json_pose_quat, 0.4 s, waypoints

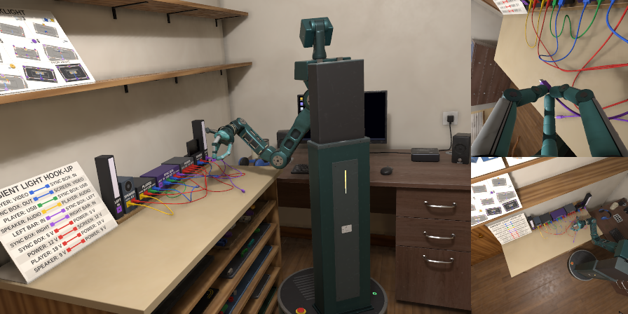R 165 474 981, -49 53 -69, 47 -50 -72, 3, tips 0 -13 152, 8 5 149, -7 4 148. Base. Camera -1588 765 1426, 95 -21 -25, -23 -97 -9
{"arm": {"position": [0.165, 0.474, 0.981], "rotation": [0.368, -0.855, -0.338, 0.142], "gripper": 0.003, "thumb": [0.000, -0.013, 0.152], "index": [0.008, 0.005, 0.149], "middle": [-0.007, 0.004, 0.148]}, "base": [0.000, 0.000, 0.000]}

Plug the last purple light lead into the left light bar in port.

{"arm": {"position": [0.135, 0.484, 0.981], "rotation": [0.362, -0.845, -0.363, 0.153], "gripper": 0.002, "thumb": [0.000, -0.012, 0.152], "index": [-0.004, -0.002, 0.141], "middle": [0.008, -0.005, 0.136]}, "base": [0.000, 0.000, -0.063]}
